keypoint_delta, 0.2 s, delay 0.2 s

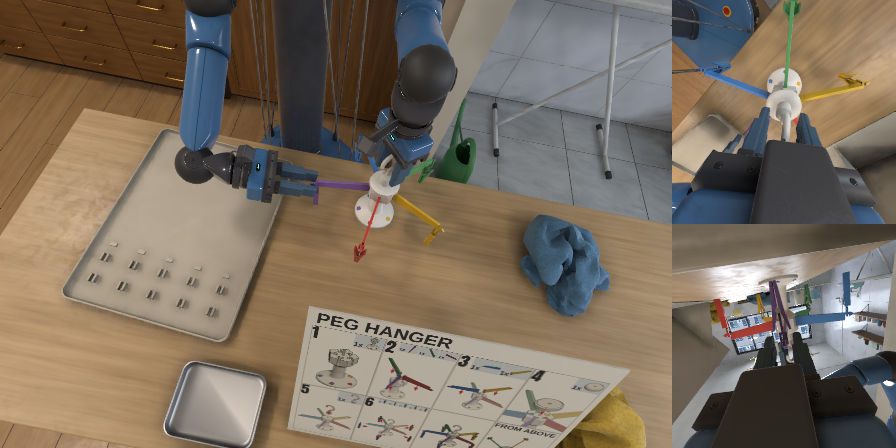R 6 637 409, 99 17 -3, 3 0 100, 25. L 154 568 404, 0 100 0, 47 0 -88, 40. Camera 1556, 8 89 45, 100 -9 0

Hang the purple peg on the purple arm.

R468493501 L500500500
